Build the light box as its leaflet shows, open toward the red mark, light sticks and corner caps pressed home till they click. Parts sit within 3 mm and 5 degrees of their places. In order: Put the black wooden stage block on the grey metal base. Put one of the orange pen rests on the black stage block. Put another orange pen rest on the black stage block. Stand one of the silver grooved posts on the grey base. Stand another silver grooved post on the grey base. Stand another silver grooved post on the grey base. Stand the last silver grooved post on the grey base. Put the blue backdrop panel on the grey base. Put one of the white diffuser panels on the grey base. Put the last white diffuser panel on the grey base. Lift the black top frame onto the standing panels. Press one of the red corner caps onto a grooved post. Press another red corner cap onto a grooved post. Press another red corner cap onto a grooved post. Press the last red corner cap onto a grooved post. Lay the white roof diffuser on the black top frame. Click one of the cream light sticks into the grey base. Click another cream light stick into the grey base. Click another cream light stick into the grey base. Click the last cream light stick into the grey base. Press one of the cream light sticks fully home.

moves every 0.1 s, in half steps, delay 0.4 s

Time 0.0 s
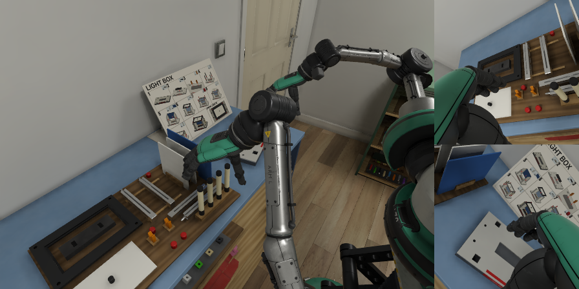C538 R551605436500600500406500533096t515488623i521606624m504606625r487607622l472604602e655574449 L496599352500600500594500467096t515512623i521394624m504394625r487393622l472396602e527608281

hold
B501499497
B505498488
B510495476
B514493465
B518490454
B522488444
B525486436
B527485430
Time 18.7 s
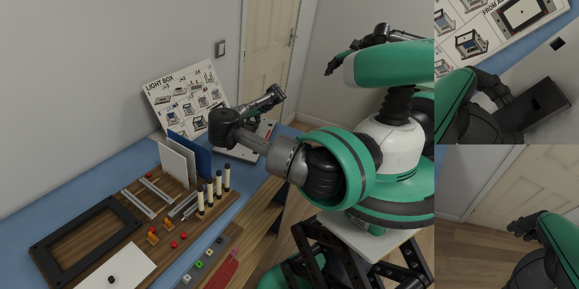C538 R627605504500600500453500588096t515488623i521606624m504606625r487607622l472604602e713574443 L532655482500600500590500456037t515480624i524428625m507428625r490458556l478458551e502601403

L498500499
hold
L498500501
hold
L500504500
L500506500
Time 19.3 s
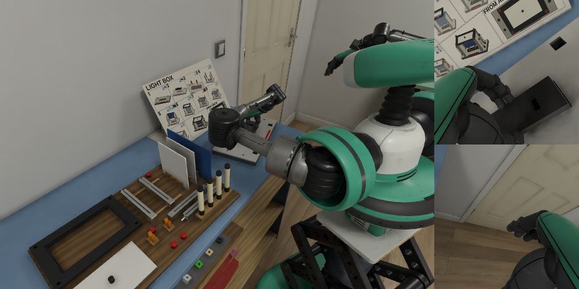C538 R627605504500600500453500588096t515488623i521606624m504606625r487607622l472604602e713574443 L532655482500600500590500457037t515480624i524428625m507428625r490458556l478458551e502601403

L498506499
L498504499t505461486m498520493r500499500
L500504500
L502504501
hold
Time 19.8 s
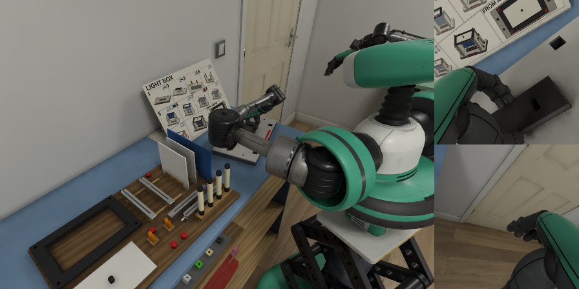C538 R627605504500600500453500588096t515488623i521606624m504606625r487607622l472604602e713574443 L532656482500600500590500457037t515480624i524428625m507428625r490458556l478458551e502602404

L501502498
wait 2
L500500500
hold
L500498500
L500496500500502500500
L500496500500504500500
L500496500502504501500t502461486i499520494m500519493
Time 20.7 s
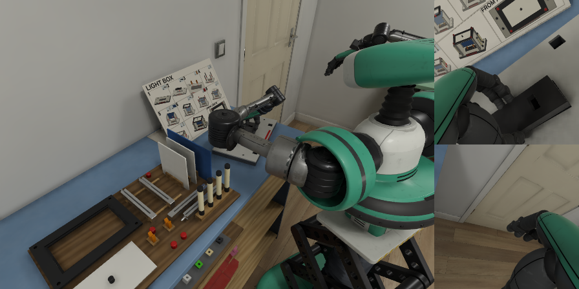C538 R627605504500600500453500588096t515488623i521606624m504606625r487607622l472604602e713574443 L532656482500600500590500457037t516480624i523428625m506428626r490457556l478458551e502602404

L500496500502504501500
hold
hold
hold
hold
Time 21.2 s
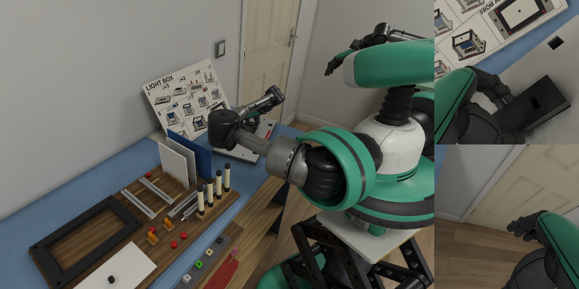C538 R627605504500600500453500588096t515488623i521606624m504606625r487607622l472604602e713574443 L532656482500600500589500455037t516481624i524428625m506429626r490457556l478458551e501602403

L498498499
L498500499
L498502499500498500500
L498504499
L498504499
L500504500
L501504498
L501506498
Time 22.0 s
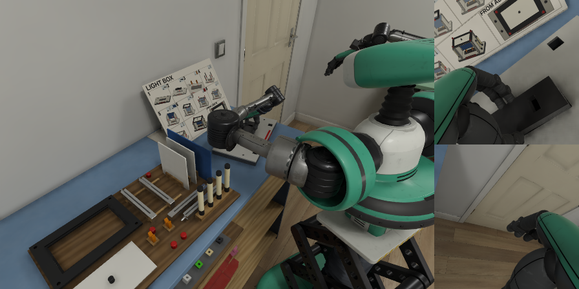C538 R627605504500600500453500588096t515488623i521606624m504606625r487607622l472604602e713574443 L531656482500600500589500454037t515481624i525428625m507428626r490457556l478458551e501602403

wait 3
L501504498
hold
L501502498
L501502498498500499500
L502502499
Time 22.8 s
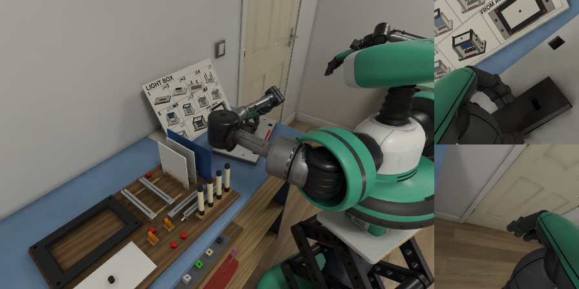C538 R627605504500600500453500588096t515488623i521606624m504606625r487607622l472604602e713574443 L531657482500600500589500455037t515481624i525428625m507428626r490457556l478458551e501602403

hold
L502502499500498500500
hold
hold
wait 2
Lt502479495i499510498m499510497
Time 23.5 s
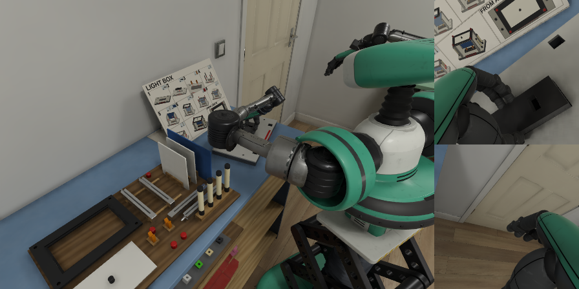C538 R627605504500600500453500588096t515488623i521606624m504606625r487607622l472604602e713574443 L531657482500600500590500456037t516481624i525428625m507428626r490457556l478458551e502602403

Lt499500500i500501500m500501500
Lt500501500i500499500m500499500
Lt500501500i500499500m500499500
Lt500501500i500498500m500498500
Lt500502500i500498500m500498500
Lt500507499i500492499m500492499r500502503l501502502
Lt500507500i499491500m500492499r500503504l500501503
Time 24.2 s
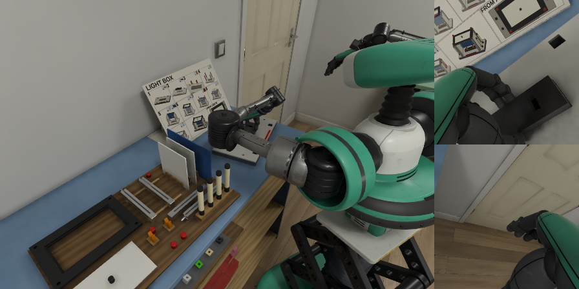C538 R627605504500600500453500588096t515488623i521606624m504606625r487607622l472604602e713574443 L531657482500600500590500456042t516483624i525426625m507426626r490457556l478458551e502603403

Lt500504500i499495500m500495499r500502507l500502506
Ll500500504
Lt500499500r500500504l500500502
Lr500500502l500500502
Lr500500502
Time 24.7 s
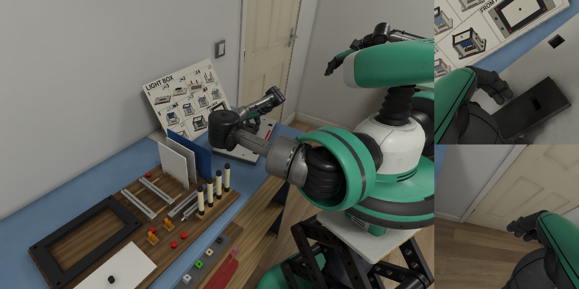C538 R627605504500600500453500588096t515488623i521606624m504606625r487607622l472604602e713574443 L531657482500600500590500456057t515490624i524417625m507418625r490459560l478460554e502603403

Ll501501502
hold
L500498500
L500494500
L500478500t500501500i500499500m499499500
L500454500e500474500
L499432496500502500500t500502500i500498500m500498500
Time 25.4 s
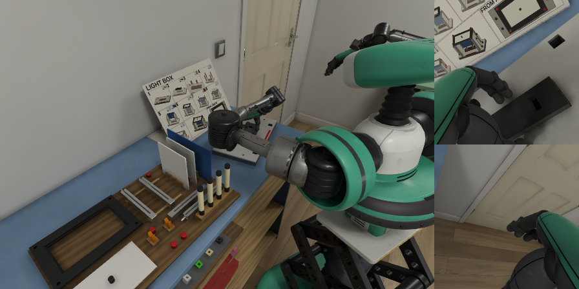C538 R627605504500600500453500588096t515488623i521606624m504606625r487607622l472604602e713574443 L531657482500600500590500456057t515489624i524417625m507418625r490460566l479461559e502603403

L495418490500506500500
L481418478500512500500t500502500i500497500m500497500
L467430463500520500500i500498500
L458440451500528500500t500503500i500497500m500497500e455476425
L456444442498532499500
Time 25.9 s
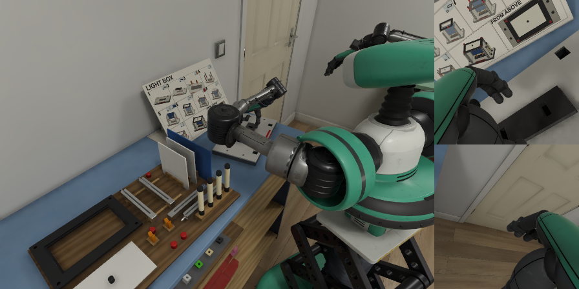C538 R627605504500600500453500588096t515488623i521606624m504606625r487607622l472604602e713574443 L531646482500600500589500455059t515490624i524416625m506416625r490460566l479461559e501598403

L455444439498532499500t500504500i500497500m500497500
L454448441498532499500
L452446443501532498500t500503500i500497500m500497500
L452446441501532498500
L454450437500532500500t500503500i500497500m500497500
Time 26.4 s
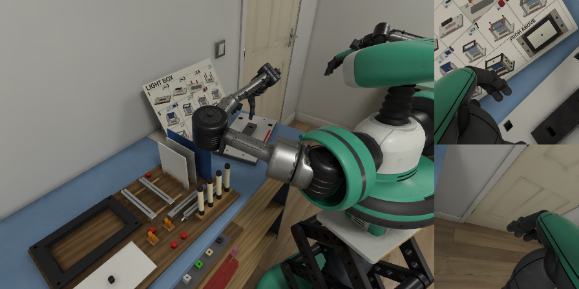C538 R627605504500600500453500588096t515488623i521606624m504606625r487607622l472604602e713574443 L522628470499600500577500436066t515494624i524412625m506413625r490460566l479461559e492591387

L452460436500532500500
L451474432498532499500t500503500i500498500m500497500
L450488427498532499500
L451496426500532500500t500502500i500498500m500498500
L449496425500532500500
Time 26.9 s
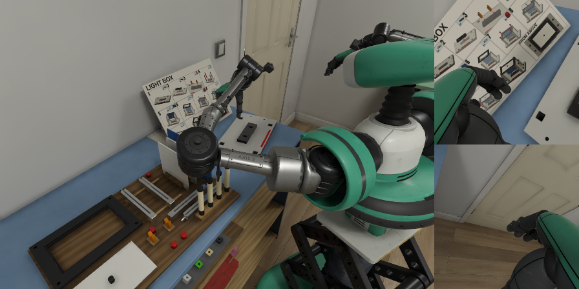C538 R627605504500600500453500588096t515488623i521606624m504606625r487607622l472604602e713574443 L509615454500600500554501416075t515498624i524408625m506408625r490460566l479461559e485592362

L449494423498532499500t500502500i500498500m500498500
L450494421498532499500
L451496424500534500500t500502500i500498500m500498500
L451498426500532500500e527518443
L449498425498532499500t500502500i500498500m500498500
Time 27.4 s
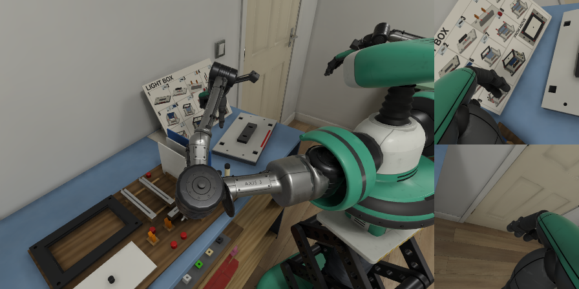C538 R627605504500600500453500588096t515488623i521606624m504606625r487607622l472604602e713574443 L495612434500600500527500404080t515501624i524406625m506406625r490460566l479461559e487596336

L447498424498532499500
L446494426500534500500t500502500i500498500m500497500
L448496427500532500500
L449496425498532499500t500502500i500498500m500498500
L447496423498534499500e501508496
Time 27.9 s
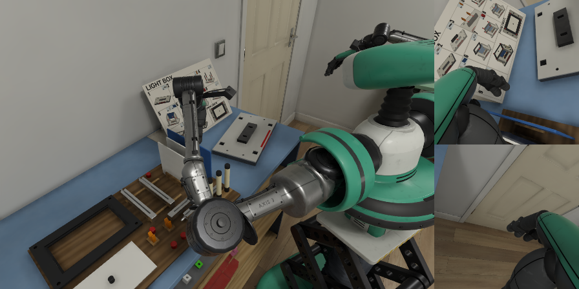C538 R627605504500600500453500588096t515488623i521606624m504606625r487607622l472604602e713575443 L482611414500600500497500400086t515504624i524403625m506403625r490460566l479461559e494600318

L447500423498532501500t500502500i500498500m500498500
L449502423498530501500
L454514422498528499500t500501500i499498500m500498500
L460530422498526499500t500501500
L466544422498522501500t500501500i500499500m500498500
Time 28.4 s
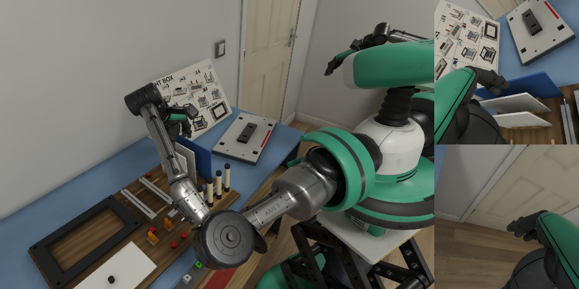C538 R627605504500600500453500588096t515488623i521606624m504606625r487607622l472604602e713575443 L468610393500600501467501406092t515507624i524400625m506400625r490460566l479461559e498602312

L470550423498518501500m500499500
L474556424498516499500t500501500m500499500e516512482
L474560424500516500500
L474556430499514502500t500501500i500499500m500499500
L475548441498512501500
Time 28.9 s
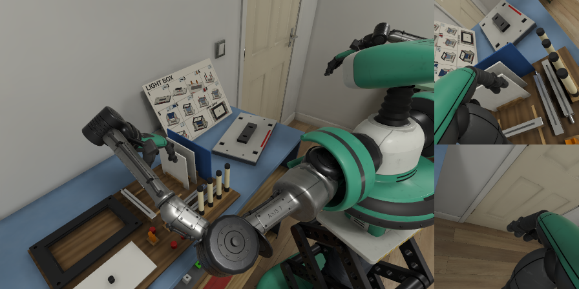C538 R627605504500600500453500588096t515488623i521606624m504606625r487607622l472604602e713575443 L456617372500600500446500416096t515509624i524397625m506397625r490460566l479461559e500603310

L482532460498510499500
L491516479e502490499
L496506491
hold
hold
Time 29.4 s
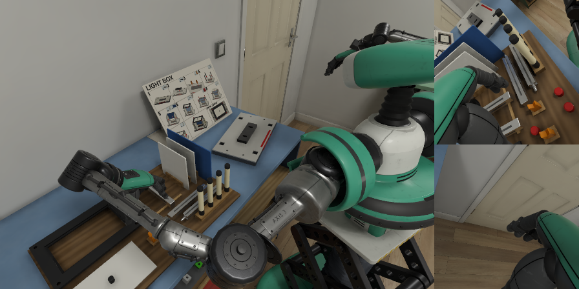C538 R627605504500600500453500588096t515488623i521606624m504606625r487607622l472604602e713575443 L450631354500600500436500424096t515510624i524397625m506396625r490460566l479461559e503605306

hold
hold
Li499499500m500501500
Li497498499m499515499
Lt500501500i494498499m498545484
Lt500502500i493498499m499552465
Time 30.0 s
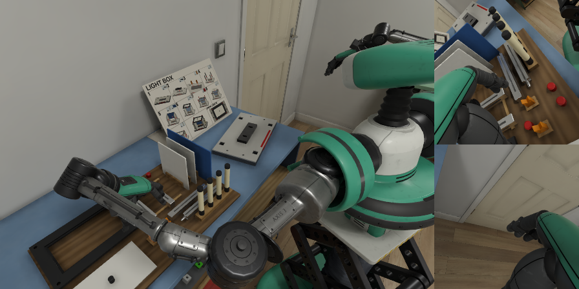C538 R627605504500600500453500588096t515488623i521606624m504606625r487607622l472604602e713575443 L449633352500600500435500424096t515510624i524397625m506396625r490460566l479461559e503603306

Lm501538454
Lm501515467
Lm501504485
hold
Lm500500499
hold
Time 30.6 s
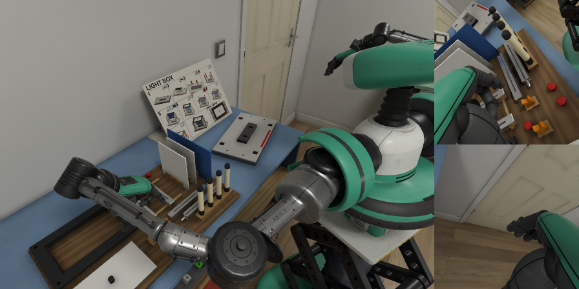C538 R627605504500600500453500588096t515488623i521606624m504606625r487607622l472604602e713575443 L449633352500600500435500424073t515511623i516395624m505453590r490460566l479461559e503603306

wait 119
L500502500t500496502i499502501
L502508501t500493502
L502514501t500486503i500508502m500500498r500500499l500500499
L502522499t500494500i500503501m501500500r500500501l500500501
L501530498t500495499i500507500l500500501
L500534500t500493499i500510500m500500501
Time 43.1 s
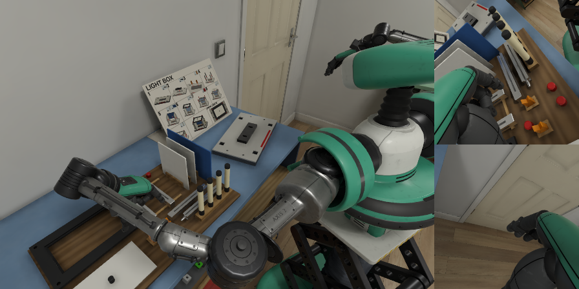C538 R627605504500600500453500588096t515488623i521606624m504606625r487607622l472604602e713575443 L449633352500600500435500424069t515510624i515396624m506456575r490460566l479461559e503603306

L500534500t500490500i500511500
L500532500t500488500i500511500r500500499
L501532498t500489500i500511500
L501530498t500490500i500510500
L501528498t500491500i500511500
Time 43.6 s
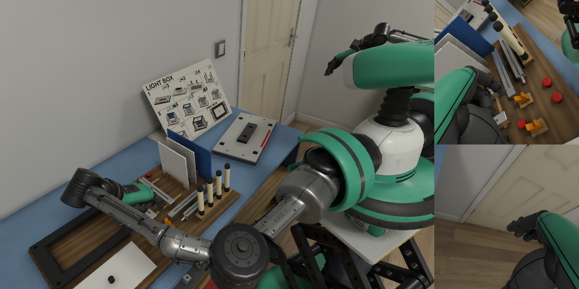C538 R627605504500600500453500588096t515488623i521606624m504606625r487607622l472604602e713575443 L449641352500600500435500424049t515496624i515409626m506456574r490460567l479461560e504604305

L500528500t500491500i500505500
L498530499t500497500i500506500
L498530499t500497500i500505500
L500528500t501495499i501508499m500500499l500500499
L502524501t501484496i502517495m500500497r500500497l500500497
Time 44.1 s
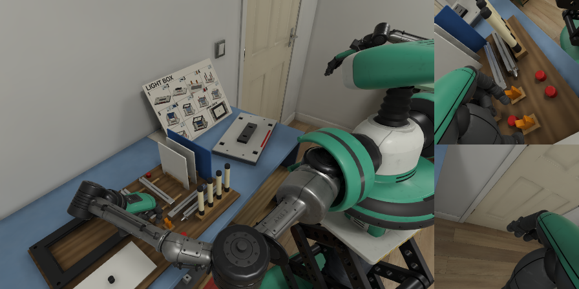C538 R627605504500600500453500588096t515488623i521606624m504606625r487607622l472604602e713575443 L449649352500600500435500424024t515480625i515426626m506456574r490460566l479461560e505604304

L502518501t500498499i500503499m500501500r499500500l501500500
L501510498t500504501i499495501m500500501r500500501l500500501
L501504498t499507502
Li499496501
hold
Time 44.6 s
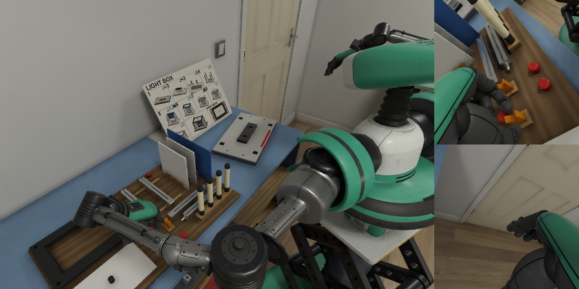C538 R627605504500600500453500588096t515488623i521606624m504606625r487607622l472604602e713575443 L449657352500600500435500424004t516468622i517440623m506456572r490460564l479461558e505605304

hold
Lt500494500i500504500
hold
Lt500495500i500505500
Lt500496500i500505500
Lt500496500i500505500
Lt500496500i500505500
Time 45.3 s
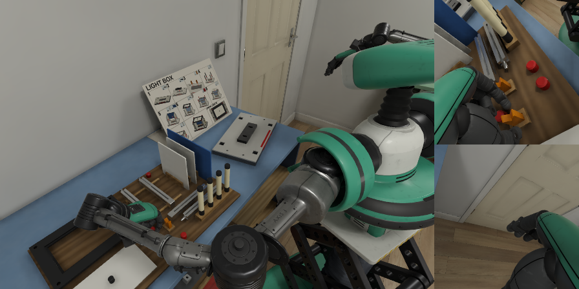C538 R627605504500600500453500588096t515488623i521606624m504606625r487607622l472604602e713575443 L449658352500600500435500424014t515473624i515433625m506456574r490460566l478461559e505605304

Lt500496500i501505500
Lt500496500i501505500
Lt500499499i500502499
Lt501493497i501508497m500500499r500500499l500500499
Lt501487495i502513495m500500497r500500497l501500497
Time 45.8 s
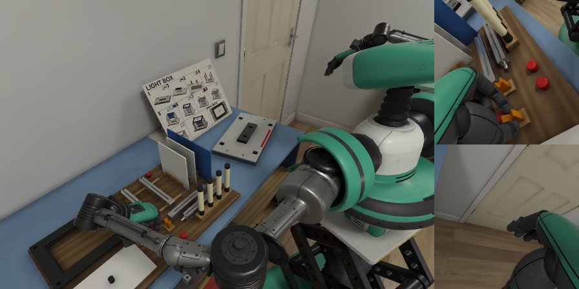C538 R627605504500600500453500588096t515488623i521606624m504606625r487607622l472604602e713575443 L449658352500600500435500424002t515465624i516440626m506456574r490460566l478461559e505605304

Lt502483494i503516494
Lm500500497r500500497l501499497
Lm500500497r500500497
Lm500500497r500500497l500500498
Lm500500497r500500497l500500498
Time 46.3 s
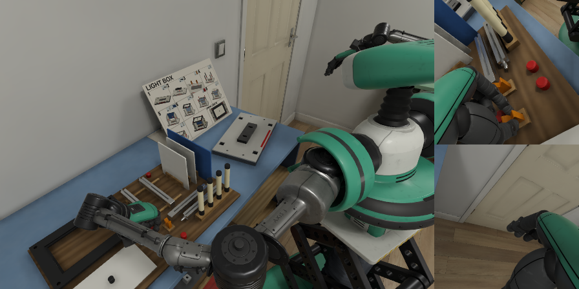C538 R627605504500600500453500588096t515488623i521606624m504606625r487607622l472604602e713575443 L449658352500600500435500424000t515464624i516443625m506456573r490460565l479461558e505605304

hold
Lm500500497r500499497l500499498
L500496500
L500492500m500500497l500499498
L500486500r499499499
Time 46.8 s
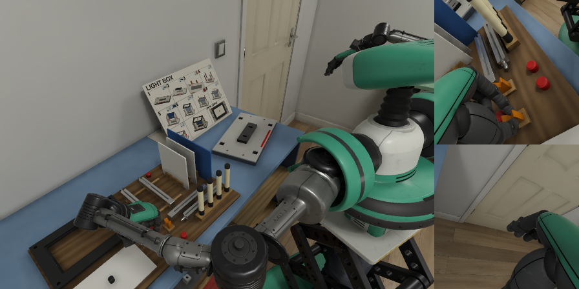C538 R627605504500600500453500588096t515488623i521606624m504606625r487607622l472604602e713575443 L449658352500600500435500424000t515463624i517443625m506456568r490460560l479460554e505605304

L499480498
L500478500500502500500m500499499r500499499l500499499
L500478500
L502478501
L502484501
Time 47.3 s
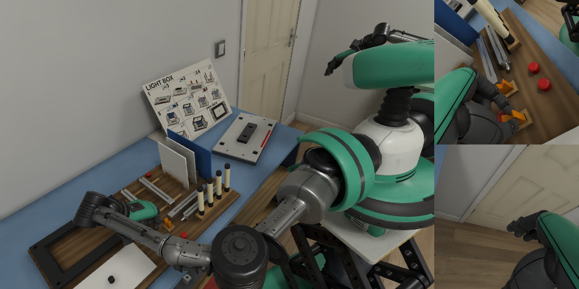C538 R627605504500600500453500588096t515488623i521606624m504606625r487607622l472604602e713575443 L449655352500600500435500424000t515463624i517444625m506456564r490459557l478459551e505605304

L500490500
hold
hold
hold
L500496500
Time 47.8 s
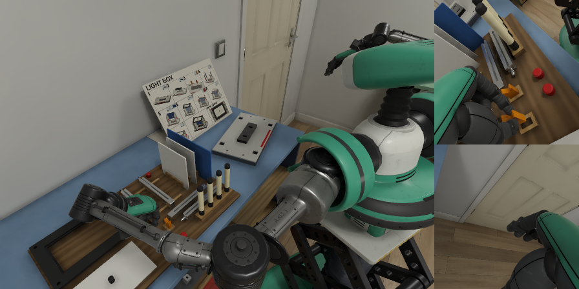C538 R627605504500600500453500588096t515488623i521606624m504606625r487607622l472604602e713575443 L449650352500600500434500425000t515463624i517444625m506455563r490458556l478458551e505604304

L502488501
L501466502
L503442505
L506426514t503485495r499499500
L509422527
L514424546
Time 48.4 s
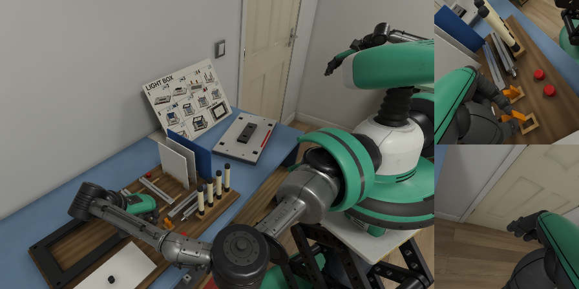C538 R627605504500600500453500588096t515488623i521606624m504606625r487607622l472604602e713575443 L449648352500600500434500425000t515463624i517444625m506455563r490458556l478458551e505604304

L517428563
L520430570
L519432572
L523440571
L527448572500498500500
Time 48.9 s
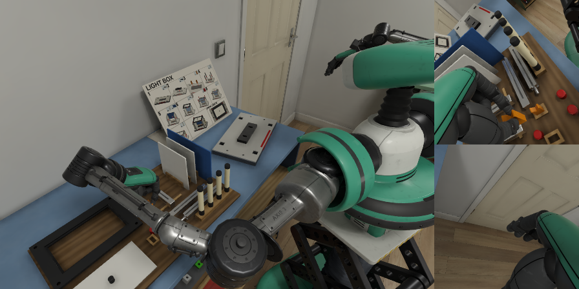C538 R627605504500600500453500588096t515488623i521606624m504606625r487607622l472604602e713575443 L452629360500600500434500425000t516463624i517444625m506455563r490457556l478458551e503602306

L536464577500496500500
L546478580502494501500
L552490581502492501500
L556494582500492500500
L556498580500492500500
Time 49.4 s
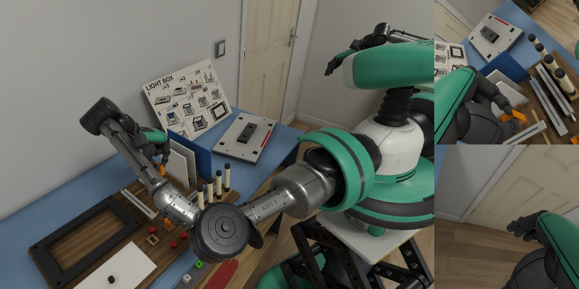C538 R627605504500600500453500588096t515488623i521606624m504606625r487607622l472604602e713575443 L458613379500600499435499424000t516463624i517444625m506455563r490457556l478458551e496600315

L557500579502492499500
L558502581502492499500
L559500584502492501500
L559498585502490501500
L557496583502490501500e484488543
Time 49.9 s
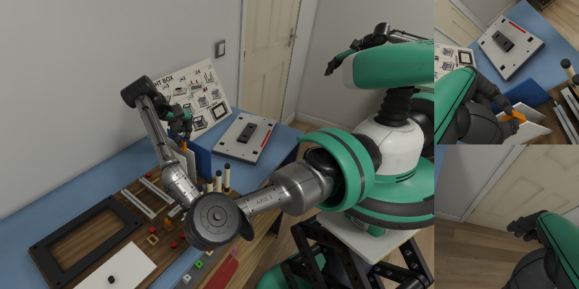C538 R627605504500600500453500588096t515488623i521606624m504606625r487607622l472604602e713575443 L472611401499600499440499420000t516463624i517444625m506455563r490457556l478458551e493599320

L558498581500492500500
Re498496499 L557498579502492499500e483486551
L557502583502492499500
L558496589502492501500
L558498589500492500500
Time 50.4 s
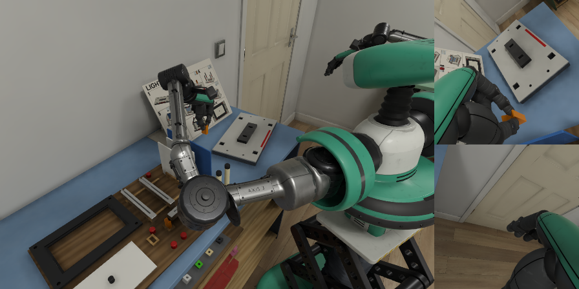C538 R627605504500600500453500588096t515488623i521606624m504606625r487607622l472604602e713575443 L488610423499600499447499415000t516463624i517444625m506455563r490457556l478458551e488598330

L557500583502492501500
L558506581502492501500e498486572
L558514581502492501500
L553524577
L548538572
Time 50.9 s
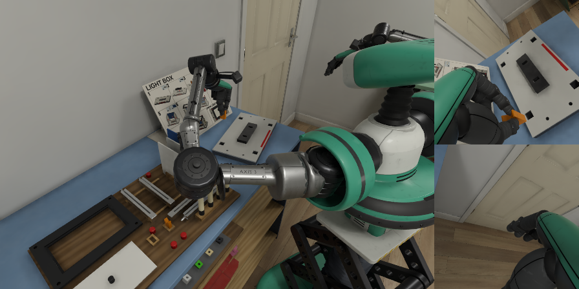C538 R627605504500600500453500588096t515488623i521606624m504606625r487607622l472604602e713574443 L504610446500600499453499412000t516463624i517444625m506455563r490457556l478458551e484595348

L549540570e510498561
L551542571
L552544573
L552546573t504485495
L549550568
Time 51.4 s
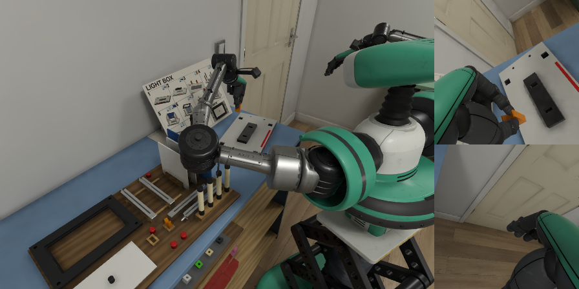C538 R627605504500600500453500588096t515488623i521606624m504606625r487607622l472604602e713574443 L519616467500600499456499410000t516463624i517444625m506455563r490457556l478458551e485593367

L543548562
L529548544
L516546525t501485494e511510520
L504544509
L499542502
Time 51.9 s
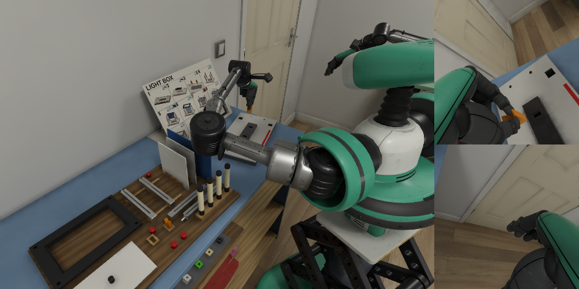C538 R627605504500600500453500588096t515488623i521606624m504606625r487607622l472604602e713575443 L533628486500600499456500410000t518463624i517444625m506455563r490457556l478458551e491595386

L497546497
L496542499
L498538499
L500530500
L501518498
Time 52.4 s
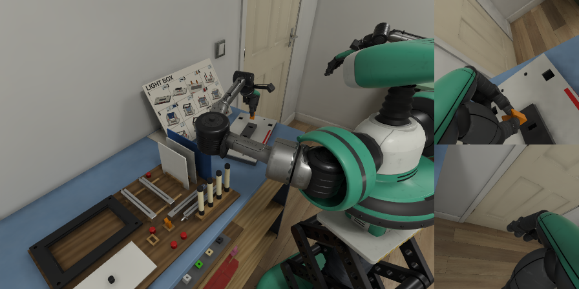C538 R627605504500600500453500588096t515488623i521606624m504606625r487607622l472604602e713574443 L537640490500600500456500410000t517463624i517443625m506455563r490457556l478458551e494598392

L501508498
hold
hold
Lt500486495i502516493
hold
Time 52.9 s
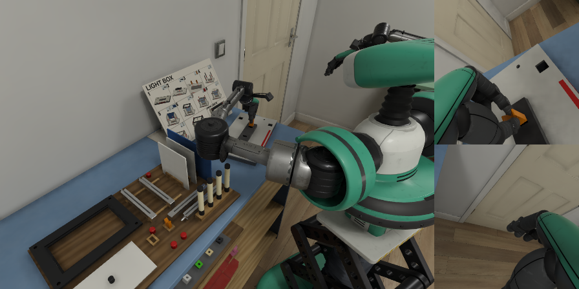C538 R627605504500600500453500588096t515488623i521606624m504606625r487607622l472604602e713574443 L536648490500600500456500410000t517463624i517443625m506455563r490457556l478458551e493602391

hold
L498500501
hold
L499502502
L499506502
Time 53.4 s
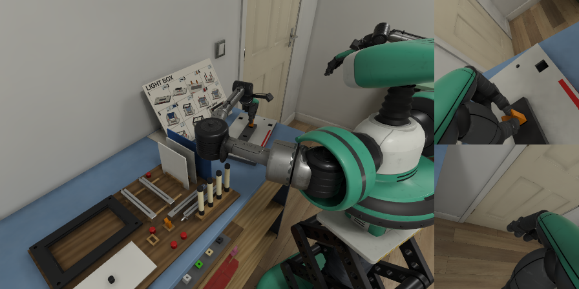C538 R627605504500600500453500588096t515488623i521606624m504606625r487607622l472604602e713574443 L536649490500600500457500410000t517463624i516444625m506455563r490457556l478458551e493602391

L499506502
L498504501
hold
hold
hold
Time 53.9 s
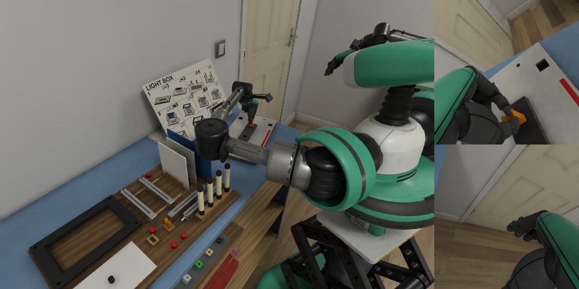C538 R627605504500600500453500588096t515488623i521606624m504606625r487607622l472604602e713574443 L536649491500600500457500410000t517463624i516444625m506455563r490457556l478458551e493603391

L500500500
L501502498
L502506499
L500506500
L500506500
L498510499
L498512499t500485495
